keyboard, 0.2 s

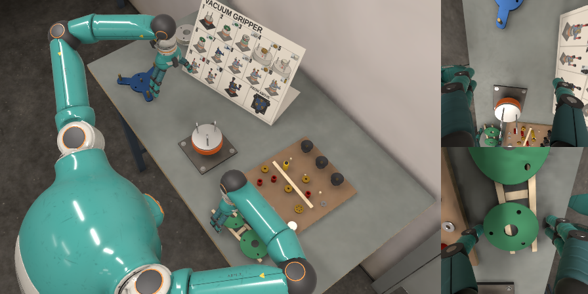R 31 1266 501, 0 100 0, -80 0 -60, 104, tips 0 -60 146, 12 60 147, -12 61 147. L -165 1112 916, 0 100 0, 77 0 64, 126, tips 0 75 145, 12 -74 147, -12 -74 147. Base. Camera 1284, 0 86 51, 100 0 0

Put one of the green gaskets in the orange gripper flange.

R> x15 thumb 0 1 0 index 0 -5 0 middle 0 -5 0
